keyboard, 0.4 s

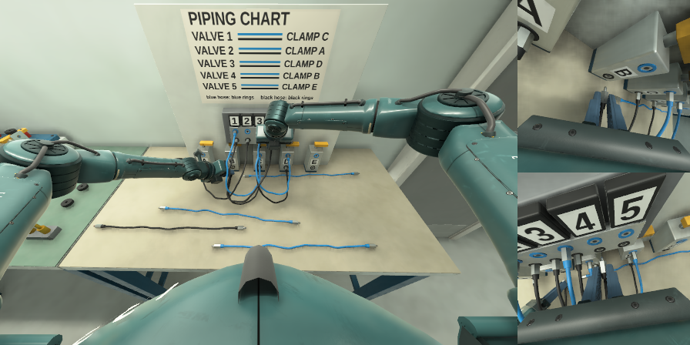R 48 378 520, -1 82 57, 100 2 -2, 11. L -124 526 521, 48 67 57, 82 -57 -1, 13. Base. Head 0 45. Camera 567, 0 71 71, 100 0 0

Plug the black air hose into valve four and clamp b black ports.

R> f1 w18 x11 L> d1 f1 w18 x13
